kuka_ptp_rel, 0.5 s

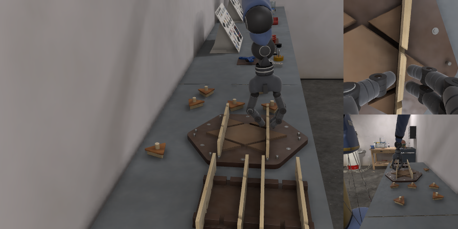R joints 97 26 -125 119 -58 -5 9, 571 -82 71, -7 2 -100, -98 18 8, 17, tips 0 -20 176, 15 19 177, -15 19 178. Torso joints 835. Camera 831 1173 669, 6 -91 -40, -100 -3 -7

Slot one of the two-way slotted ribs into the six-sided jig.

PTP_REL {A1 0.88, A2 0.34, A3 0.50, A4 0.74, A5 -0.58, A6 0.69, A7 0.45}
GRIP(20.5)
